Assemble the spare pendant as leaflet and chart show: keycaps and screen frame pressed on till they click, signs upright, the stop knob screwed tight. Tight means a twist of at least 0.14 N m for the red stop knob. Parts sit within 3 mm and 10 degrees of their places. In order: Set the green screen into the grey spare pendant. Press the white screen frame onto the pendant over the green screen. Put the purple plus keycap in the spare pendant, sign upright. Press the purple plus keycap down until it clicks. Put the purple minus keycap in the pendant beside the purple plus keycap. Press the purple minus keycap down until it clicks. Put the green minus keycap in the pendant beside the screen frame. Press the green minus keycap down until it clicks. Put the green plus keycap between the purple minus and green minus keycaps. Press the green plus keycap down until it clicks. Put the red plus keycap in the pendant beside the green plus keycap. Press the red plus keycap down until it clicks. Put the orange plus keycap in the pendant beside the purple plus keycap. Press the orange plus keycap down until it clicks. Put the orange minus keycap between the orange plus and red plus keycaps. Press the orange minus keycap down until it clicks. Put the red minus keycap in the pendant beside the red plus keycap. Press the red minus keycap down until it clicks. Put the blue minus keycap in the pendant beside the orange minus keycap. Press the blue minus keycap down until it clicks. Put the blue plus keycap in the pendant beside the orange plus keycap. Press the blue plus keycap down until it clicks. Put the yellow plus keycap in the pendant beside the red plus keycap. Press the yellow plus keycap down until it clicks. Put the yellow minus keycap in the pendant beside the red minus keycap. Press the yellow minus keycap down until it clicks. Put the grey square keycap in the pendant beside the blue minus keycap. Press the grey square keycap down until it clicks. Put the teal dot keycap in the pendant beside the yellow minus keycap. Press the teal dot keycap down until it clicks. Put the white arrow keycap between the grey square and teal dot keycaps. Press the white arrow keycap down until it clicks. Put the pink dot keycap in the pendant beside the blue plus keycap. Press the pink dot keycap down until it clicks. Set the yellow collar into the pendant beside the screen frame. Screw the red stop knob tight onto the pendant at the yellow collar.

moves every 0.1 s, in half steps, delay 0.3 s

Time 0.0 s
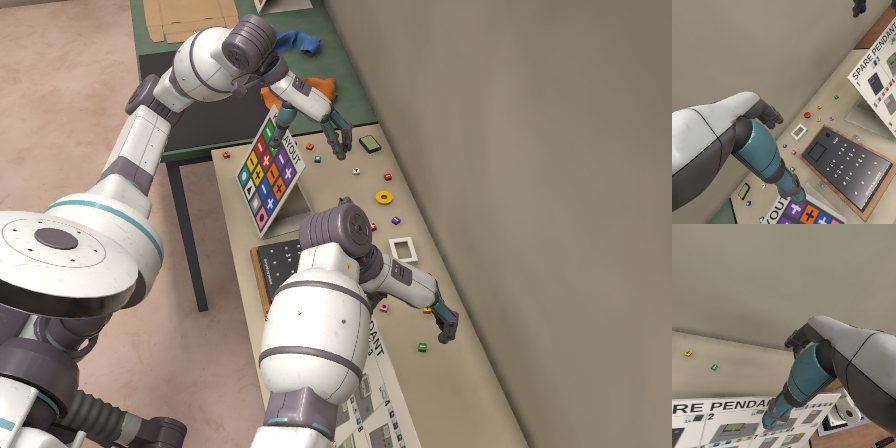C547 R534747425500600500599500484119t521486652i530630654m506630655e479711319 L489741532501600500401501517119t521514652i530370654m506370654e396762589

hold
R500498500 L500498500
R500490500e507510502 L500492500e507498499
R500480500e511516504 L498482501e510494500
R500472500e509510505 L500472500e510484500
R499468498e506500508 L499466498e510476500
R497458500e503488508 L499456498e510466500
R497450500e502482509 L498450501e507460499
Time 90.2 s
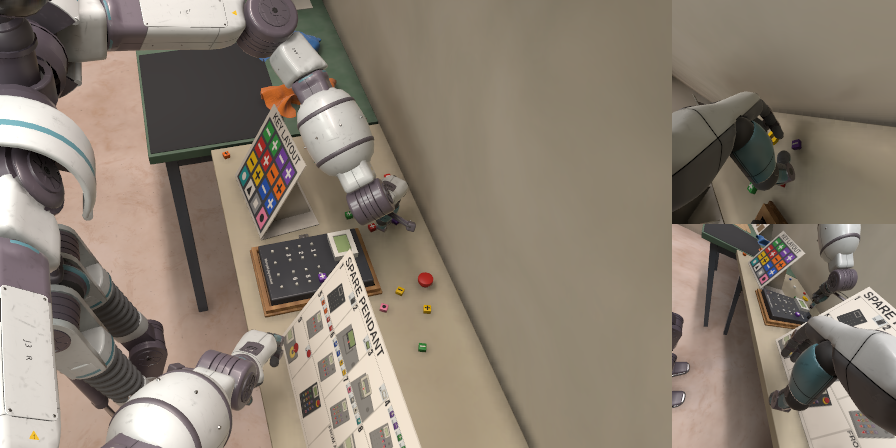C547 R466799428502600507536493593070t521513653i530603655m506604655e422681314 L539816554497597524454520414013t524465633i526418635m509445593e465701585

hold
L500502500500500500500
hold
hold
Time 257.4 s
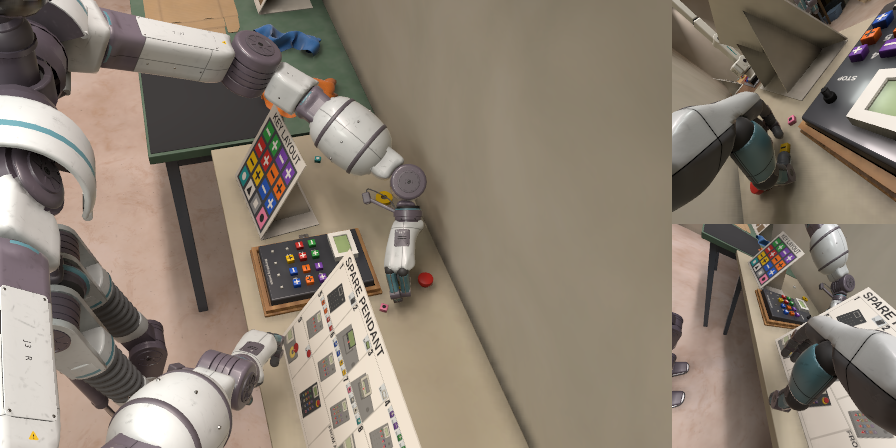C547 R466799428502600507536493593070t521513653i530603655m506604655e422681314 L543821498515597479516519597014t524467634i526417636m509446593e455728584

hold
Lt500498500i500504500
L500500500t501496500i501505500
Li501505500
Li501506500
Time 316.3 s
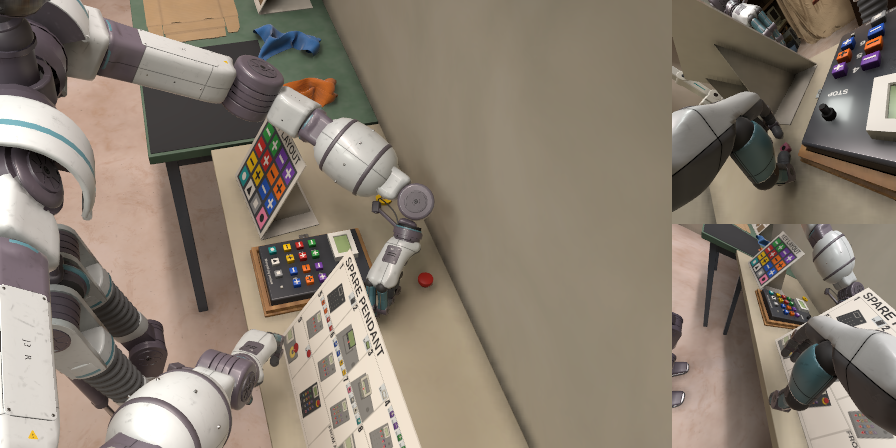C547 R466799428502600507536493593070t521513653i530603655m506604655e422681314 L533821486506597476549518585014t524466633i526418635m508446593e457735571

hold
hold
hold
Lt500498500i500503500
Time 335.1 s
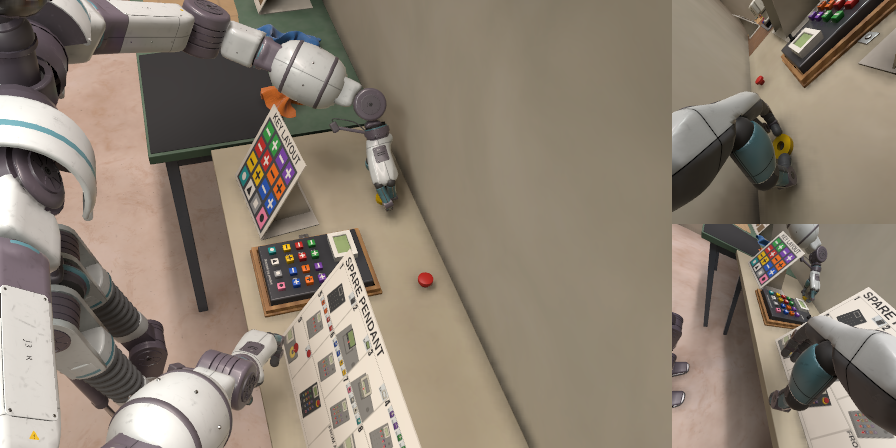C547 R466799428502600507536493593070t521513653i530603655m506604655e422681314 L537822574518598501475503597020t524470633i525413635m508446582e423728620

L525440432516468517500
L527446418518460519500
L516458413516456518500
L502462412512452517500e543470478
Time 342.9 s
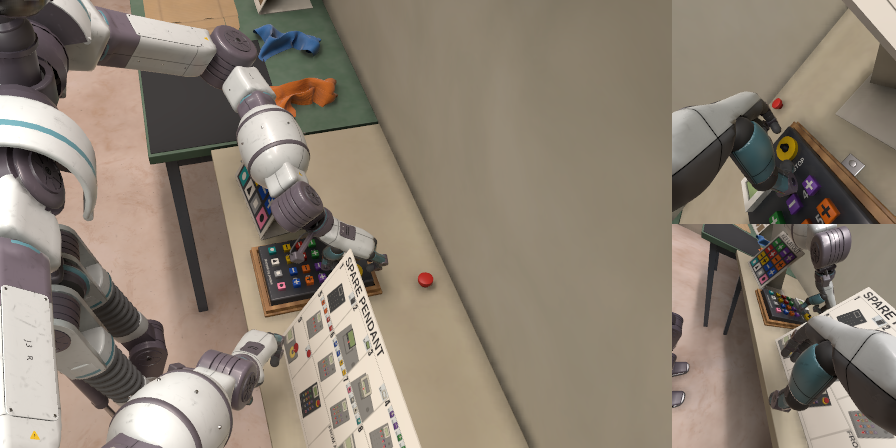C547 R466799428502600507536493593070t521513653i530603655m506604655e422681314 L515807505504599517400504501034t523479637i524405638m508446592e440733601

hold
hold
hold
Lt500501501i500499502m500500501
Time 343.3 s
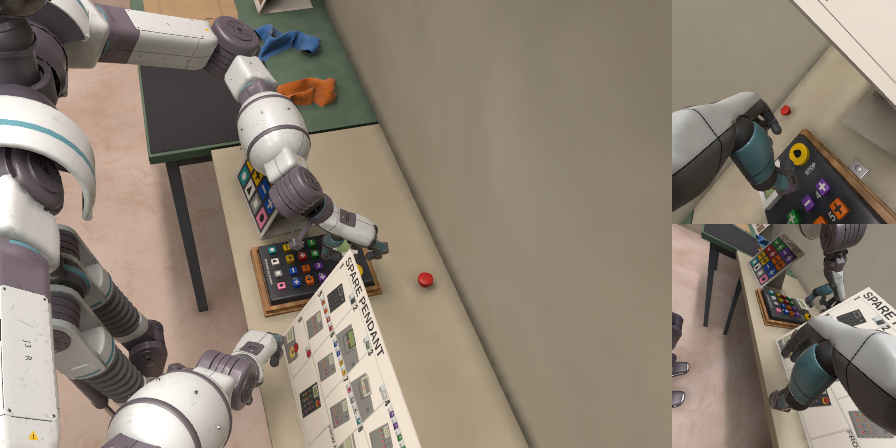C547 R466799428502600507536493593070t521513653i530603655m506604655e422681314 L515799505503598517400503501031t524477636i524406637m508446593e441730602

Lt500506508i501491511m499499514
Lt500518516i502478517m498484540
Lt501529515i506470513m499447556
Lt500528508i506479506m501430545
Lt498519501i507491501m502448520
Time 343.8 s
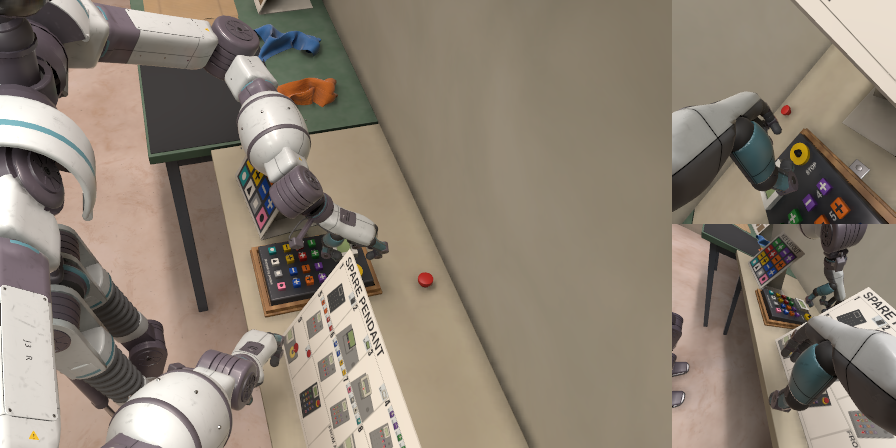C547 R466799428502600507536493593070t521513653i530603655m506604655e422681314 L515799505503598517400503501038t524481641i524400645m508446602e441730602

Lt497508498i505496499m502470502
Lt498503499m501488499
hold
hold
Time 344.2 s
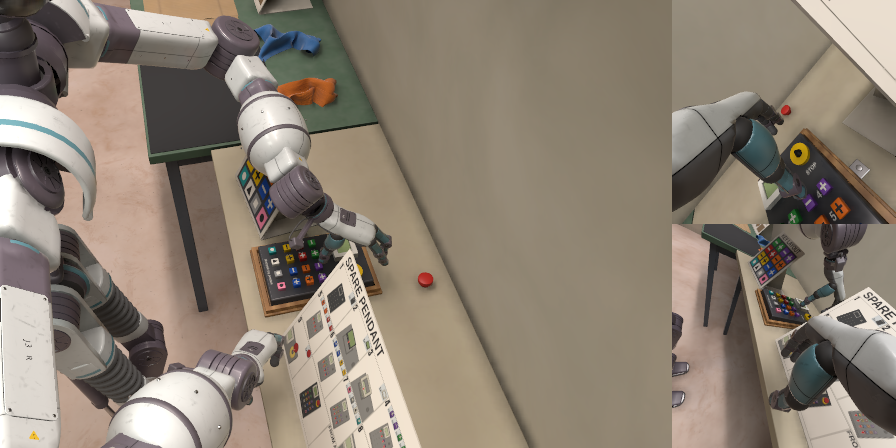C547 R466799428502600507536493593070t521513653i530603655m506604655e422681314 L515799506503598517400503501116t523512652i532374655m508379655e441730602

hold
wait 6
L504494499500502500500t500494501i500497499m500502500
L509486498500506502500t500491501i500501499m500505500
L519474499500516508500t499488501i500504499m500508500
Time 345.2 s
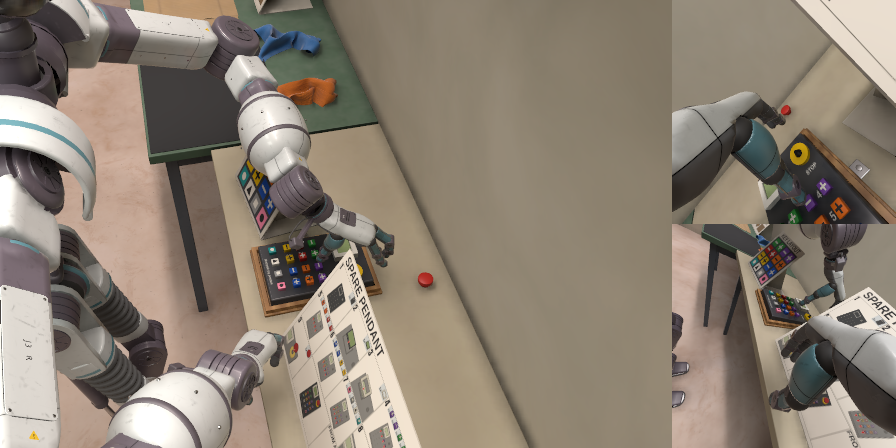C547 R466799428502600507536493593070t521513653i530603655m506604655e422681314 L515799505503598517400503501119t522514652i533376655m509370654e441730602

L530466497499528512500t499489500i501506499m500510500
L541466494499536514500t499489500i501505498m500511500
L544474488498542516500t500489500i500506499m500511500
L549488486499544514500t500489500i500508499m500511500e530454495
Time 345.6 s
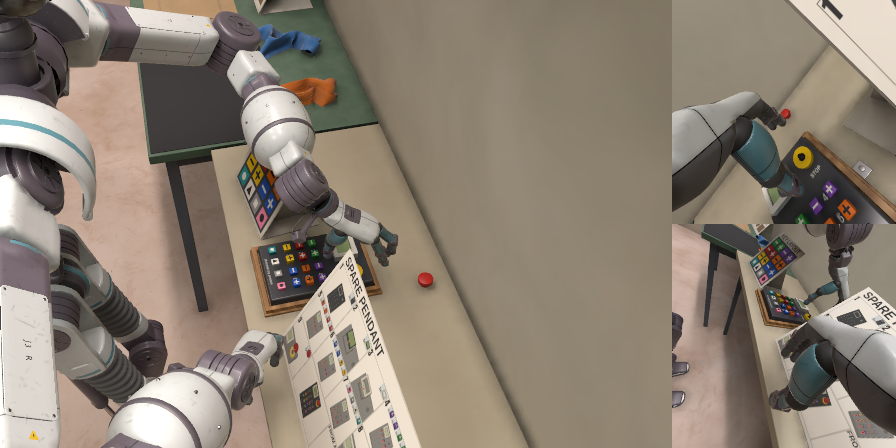C547 R466799428502600507536493593070t521513653i530603655m506604655e422681314 L519795505501599517401499512101t521502653i533382656m509378654e443725603

L551502484497544512500t500489500i500510500m500511500e528462488
L553518487494542509500t500489500i500510500m500511500e522476487
L555528493492542506500t500491500i500510500m500511500
L557534502489540501500t500498500i500511500m500505500
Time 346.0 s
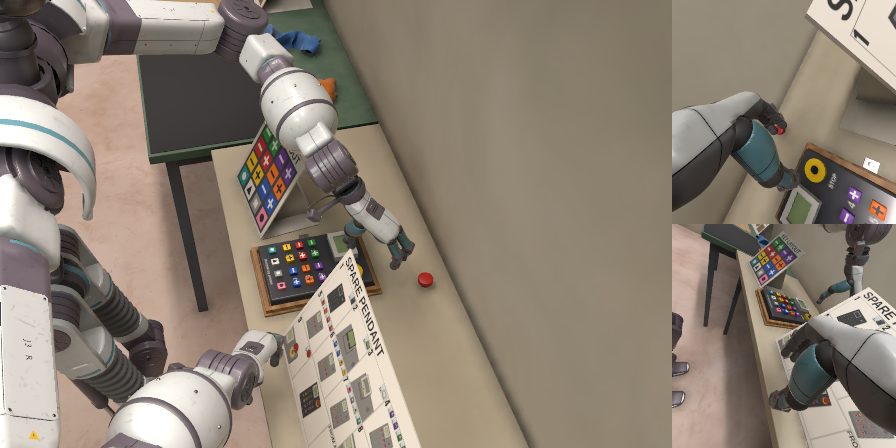C547 R466799428502600507536493593070t521513653i530603655m506604655e422681314 L528792502496598518409489541076t521488653i534391654m509392654e449716602

L562532509488538499500t500498500i500505500m500505500
L564532514486536499500t500498500i500505500m500504500
L565534519486534499500t500502500i500500501m501500500
L563534522486532499500t500498500i500503500m500501500
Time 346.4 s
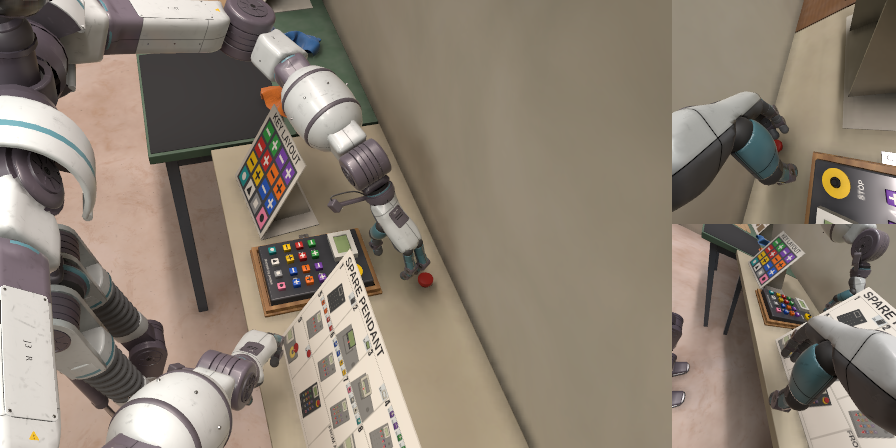C547 R466799428502600507536493593070t521513653i530603655m506604655e422681314 L538797502498599514423489563059t521481653i534402654m509401654e452714600

L559536521486530499500t500499500i500501500m500501500
L549534517488524499500m500501500
L535532515492516500500t501494500i500503500m500503500
L519522507496510499500t500499500i500501500m500501500
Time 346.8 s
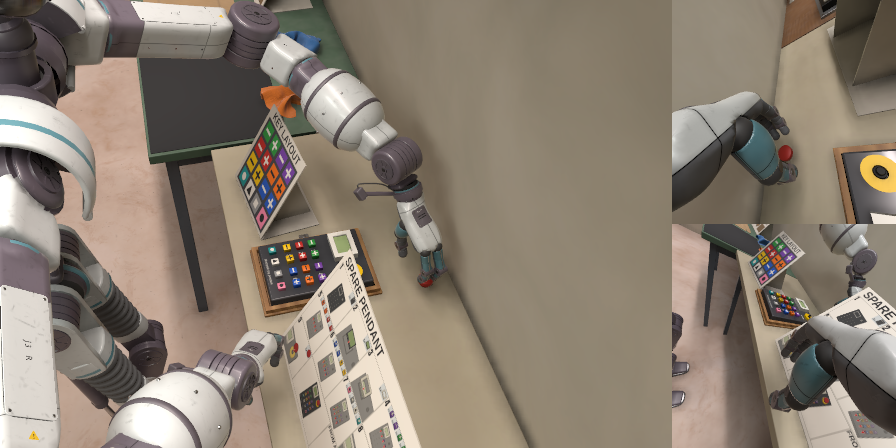C547 R466799428502600507536493593070t521513653i530603655m506604655e422681314 L551804505500600505441496580056t521481653i534405655m509403654e454716595

L507512504i500499500
Li500498500
Li500499500
hold
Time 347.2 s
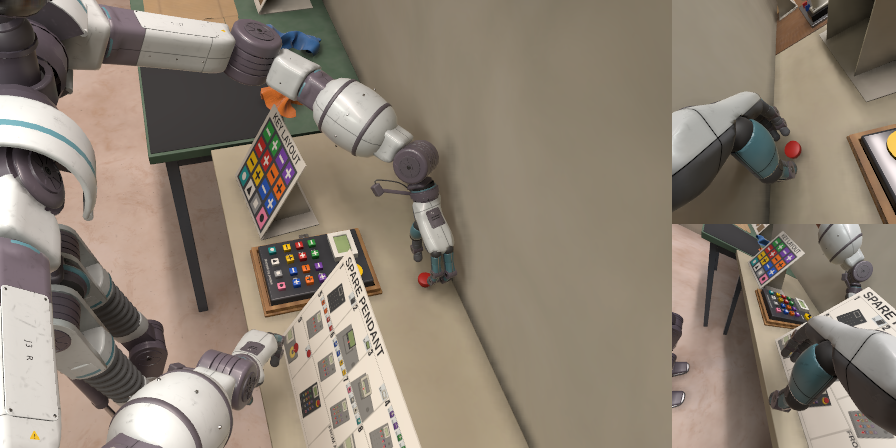C547 R466799428502600507536493593070t521513653i530603655m506604655e422681314 L558809507500600500450500587051t521478653i534406655m509406654e456723588

hold
hold
hold
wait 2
L498508491500500502500
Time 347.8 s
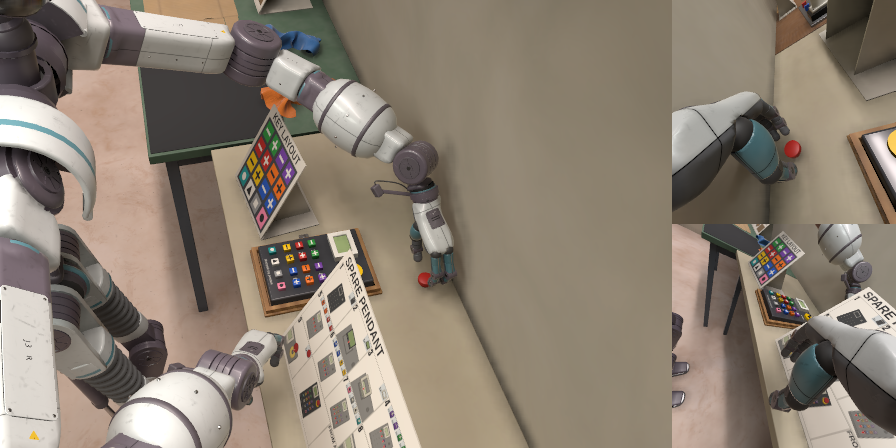C547 R466799428502600507536493593070t521513653i530603655m506604655e422681314 L558810507501600500450500586053t521479653i534405655m509406654e455723588

L498516485
L497522487e505506487
L499520496
L500514500
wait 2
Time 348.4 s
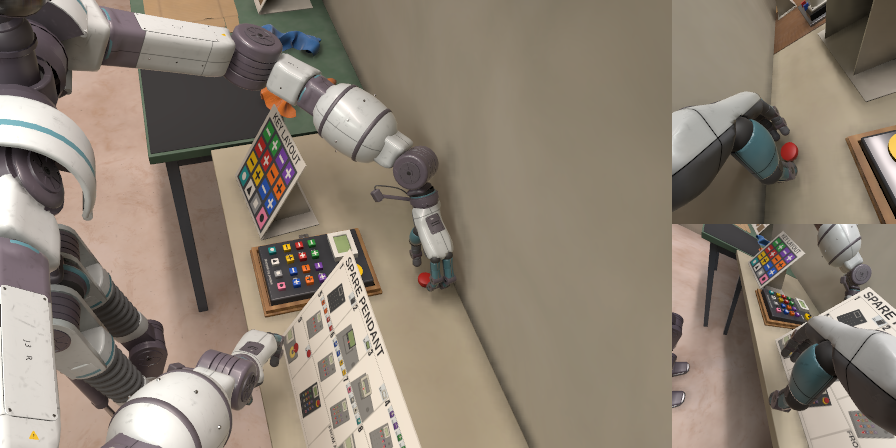C547 R466799428502600507536493593070t521513653i530603655m506604655e422681314 L558813505500600500450500586053t521479653i534405655m509406654e456724585

hold
L500510500t500498500i500502500m500501500
L500518500t500495500i500505500m500505500
L500516498t500492500i500509500m500508500
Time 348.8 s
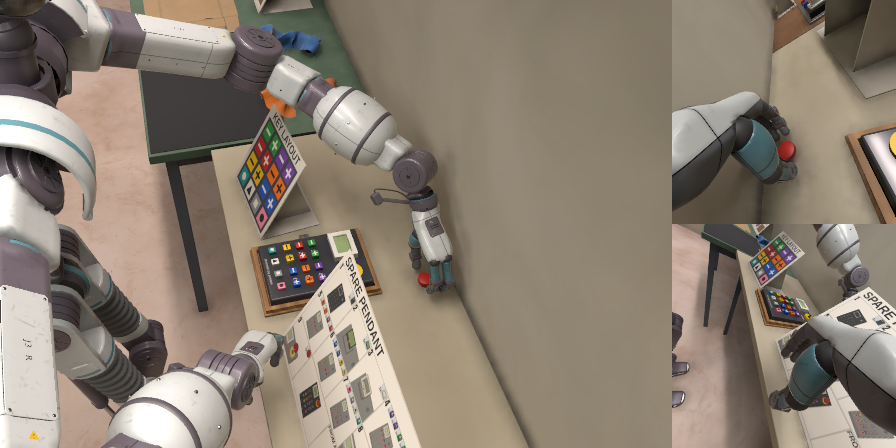C547 R466799428502600507536493593070t521513653i530603655m506604655e422681314 L557814506500600500450500586053t521479653i534405655m509406654e456725585

Lt500489500i500510500m500510500
Lt500490500i500511500m500511500
Lt500492500i500505500m500505500
Lt500501500i500504500m500504500
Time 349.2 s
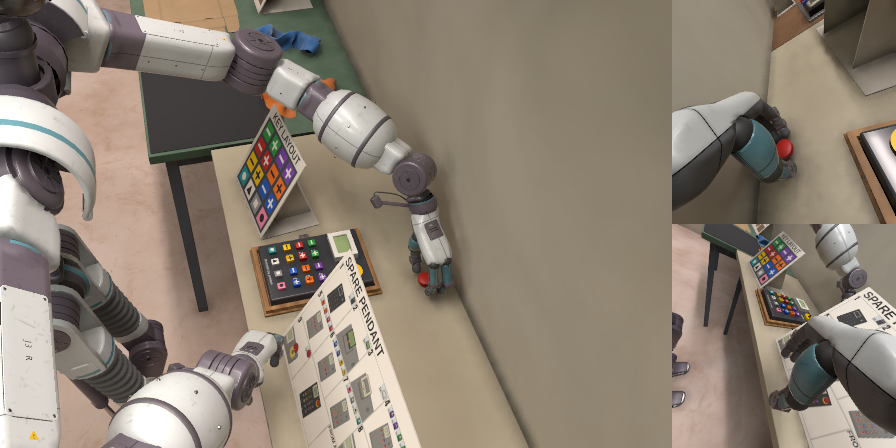C547 R466799428502600507536493593070t521513653i530603655m506604655e422681314 L558817505500600500450500586041t521473653i534412655m509412654e456726584

Lt501496499i499502499m500502499
Lt501489497i499506498m500505498
Lt502482495i499507497m499506497
Li499507498
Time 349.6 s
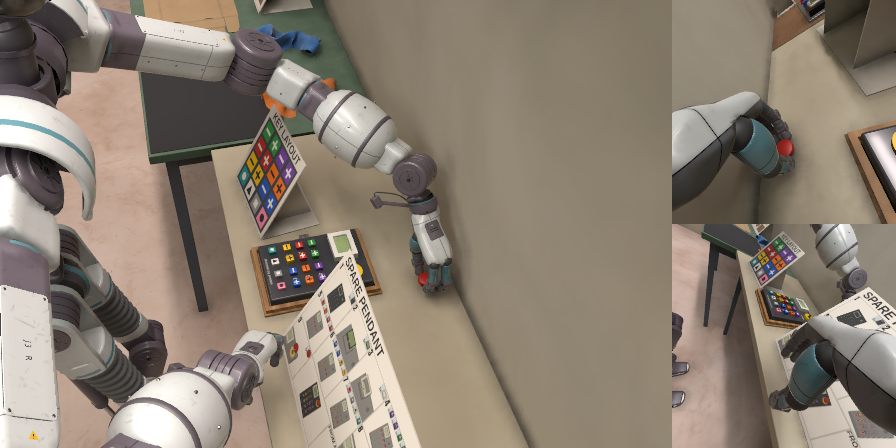C547 R466799428502600507536493593070t521513653i530603655m506604655e422681314 L558816505500600500450500586029t521468653i534419655m509418655e456726584

Lt501483496i499509498m500508498
L500496500t501484496
L500490500
L500484500m499508497
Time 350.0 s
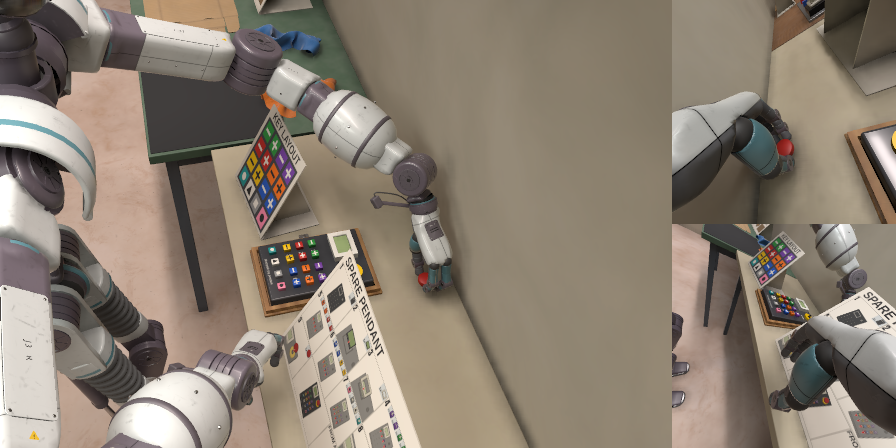C547 R466799428502600507536493593070t521513653i530603655m506604655e422681314 L558817505500600500450500586026t522466653i534419654m509418654e456726584

L498480500
L487466501500492500500
L470444505500478500500
L452436509500468500500
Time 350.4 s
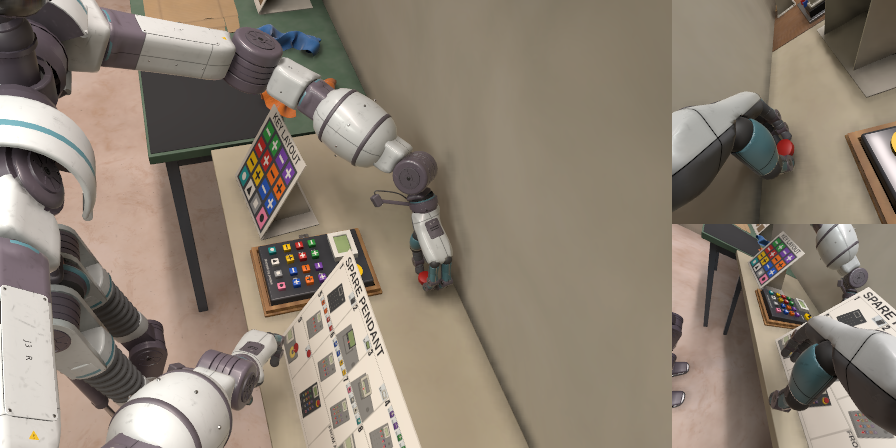C547 R466799428502600507536493593070t521513653i530603655m506604655e422681314 L558814505500600500450500586026t521466653i534419655m509419654e456725585

L440446508500460502500e459480572
L430464507500454502500e444522560
L426472508500448502500e431546553
L423472510500444500500
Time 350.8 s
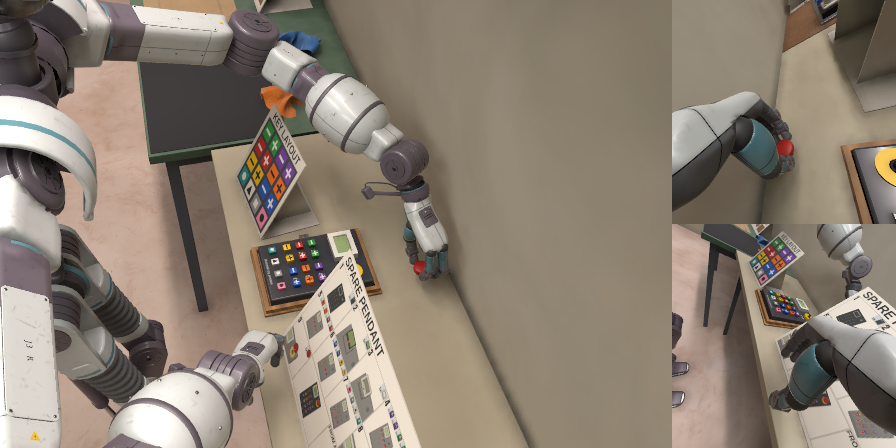C547 R466799428502600507536493593070t521513653i530603655m506604655e422681314 L551803507500600501436500577026t521466653i534419655m509419654e451718598

L421478509500442500500
L419486511500442500500
L419494511500442500500
L424502508502446500500
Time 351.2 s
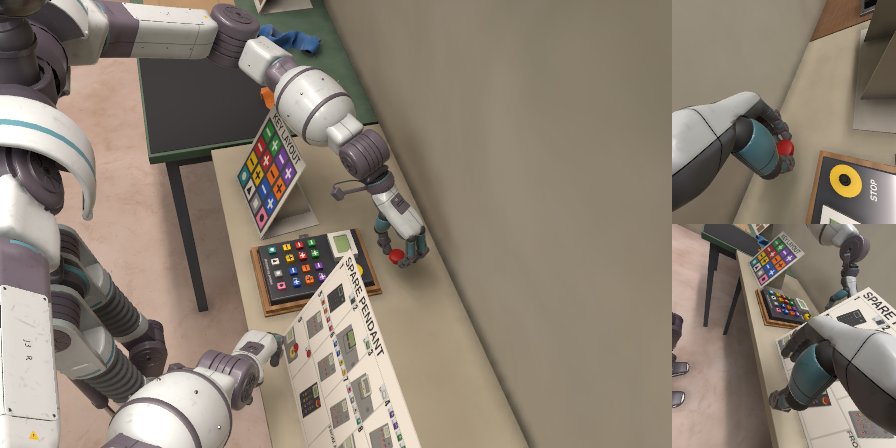C547 R466799428502600507536493593070t521513653i530603655m506604655e422681314 L537798508500600500415500553026t521466653i534419654m509419654e440725606

L438516507501456502500e472540495
L455524505501468502500e481530493
L477524502501482502500
L492516500
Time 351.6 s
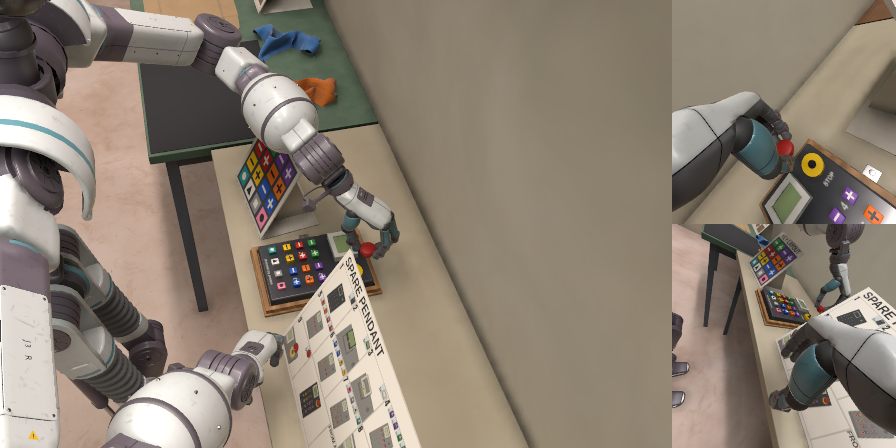C547 R466799428502600507536493593070t521513653i530603655m506604655e422681314 L519796510501600499401501511026t521466653i534419654m509419654e428736610

hold
hold
L500502500502500500500
hold
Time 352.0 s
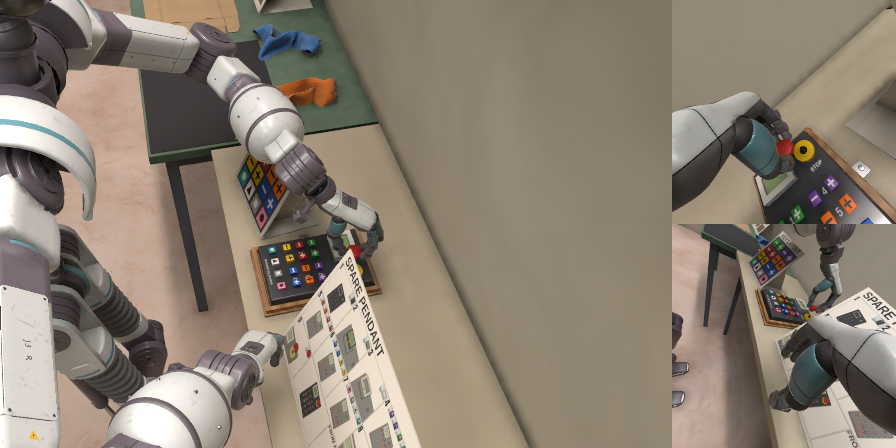C547 R466799428502600507536493593070t521513653i530603655m506604655e422681314 L515800511500600499400500499026t521466653i534419654m509419654e426739609

hold
L500500500
hold
hold
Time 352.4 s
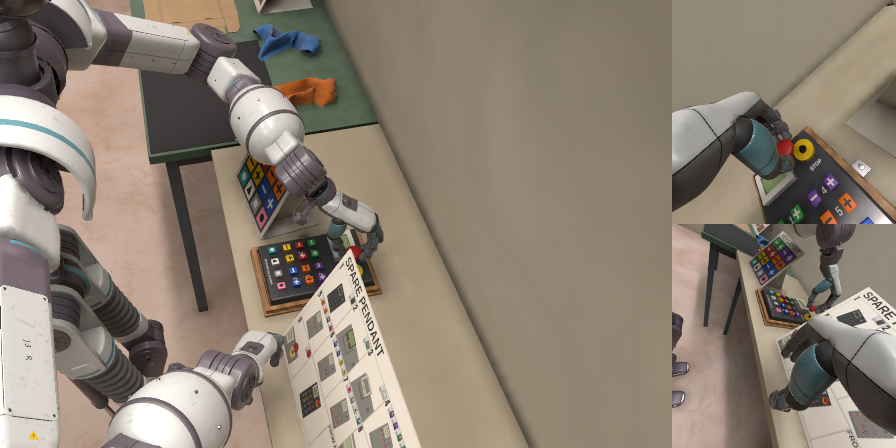C547 R466799428502600507536493593070t521513653i530603655m506604655e422681314 L515800511500600500400500499026t521466653i534419654m509419654e426739609

L498502483
L498504468
L496506466
L498504477
L499502487
hold
